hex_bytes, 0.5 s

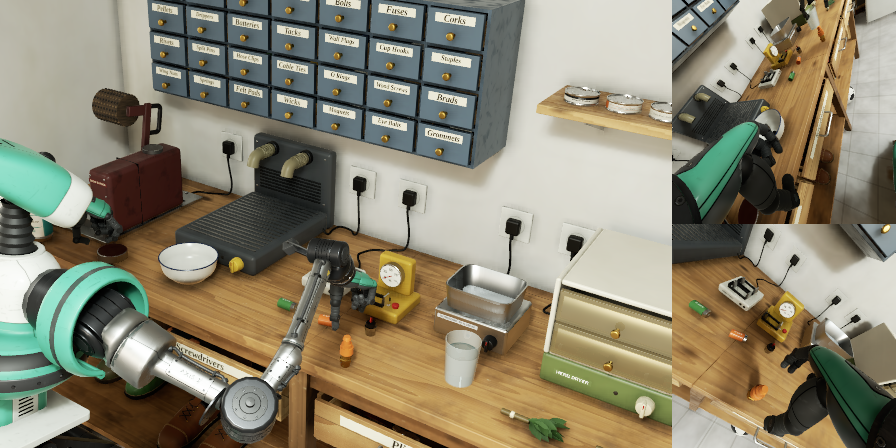R 54 879 1402, 0 100 0, 55 0 84, 74, tips 15 3 124, 24 92 125, 6 91 126, -10 40 66, -21 39 59. L -533 867 1658, 0 100 0, -98 0 -21, 20, tips 17 -22 107, 17 -71 108, 6 -43 74, -10 -40 66, -21 -39 59. Camera 1018, 2 43 90, 100 -3 0

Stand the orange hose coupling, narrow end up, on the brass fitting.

6B94FB5DE8008008001177FF79A7FA801867802801869801800800800800800800800800800800800800CC4800800800800800800800800800800800800800800800
